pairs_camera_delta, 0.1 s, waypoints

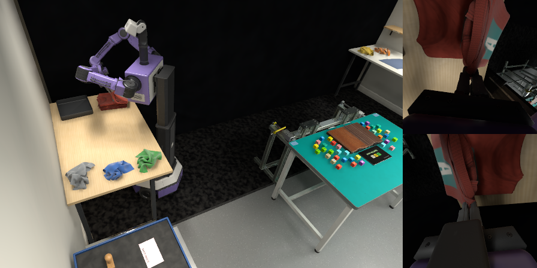R -806 -454 2324, 28 65 71, -91 42 -3, 7. L -750 -358 2216, 27 63 73, 88 -46 8, 9. Base. Camera 2219, 8 -75 -65

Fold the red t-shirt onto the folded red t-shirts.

R: position x=-25 y=+28 z=+13 rotation rx=+0.4 ry=+0.2 rz=-0.6 grip=-1 | L: position x=-28 y=+31 z=+14 rotation rx=+0.5 ry=+0.4 rz=-0.7 grip=-4 | base forward=+0 left=+0 turn_left=+0.0
